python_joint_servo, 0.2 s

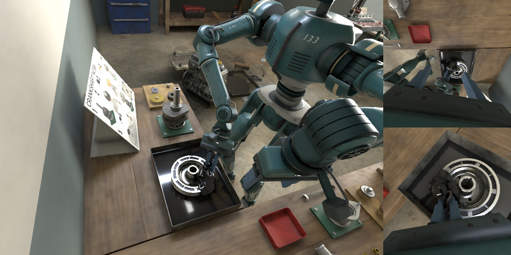R joints 86 -4 -120 79 -124 41 67, 491 135 73, 42 34 -84, 64 -77 0, 12. L joints 109 48 -103 64 -67 98 82, 535 347 334, -9 -19 -98, 91 -42 0, 76. Torso joints 456. Base. Camera 819 443 699, -42 -58 -70, -86 49 11
right.servo_j([1.497, -0.063, -2.099, 1.386, -2.164, 0.710, 1.178])
right.gripper.move(0.012)
left.servo_j([1.898, 0.840, -1.790, 1.124, -1.178, 1.718, 1.432])
left.gripper.move(0.076)
torso.move(0.456)
base.move(0.000, 0.000, 0.000)

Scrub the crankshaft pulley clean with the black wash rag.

right.servo_j([1.503, -0.034, -2.104, 1.436, -2.181, 0.724, 1.201])
right.gripper.move(0.008)
left.servo_j([1.897, 0.840, -1.790, 1.121, -1.178, 1.718, 1.429])
